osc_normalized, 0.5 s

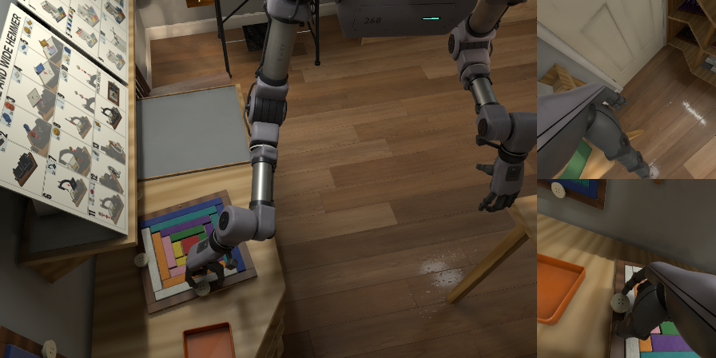R 454 -463 858, 27 7 -96, -2 -100 -7, 31, tips 15 15 125, 23 78 126, 5 43 74, -11 40 66, -27 37 59. L 224 299 915, -38 0 -92, -92 -1 38, 96, tips 15 12 123, 26 -105 124, 5 -106 125, -16 -106 122, -40 -102 103. Base. Camera 842 -285 1881, -57 -1 -82, 2 100 -3

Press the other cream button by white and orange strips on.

[-0.002, 0.085, -0.009, 0.037, 0.384, 0.032, 0.35, 0.000, 0.000, 0.000, 0.000, 0.000, 0.000, 0.000, 0.000, 0.000, 0.000, 0.000, 0.000, 0.000, 0.000, 0.000, 0.000, 0.000, 0.000, 0.000, 0.000, 0.000, -1.00, 0.000, 0.000, 0.000, 0.000, 0.000, 0.000, 0.000, 0.000, 0.000, 0.000, 0.000, 0.000, 0.000, 0.000, 0.000, 0.000, 0.000, 0.000]
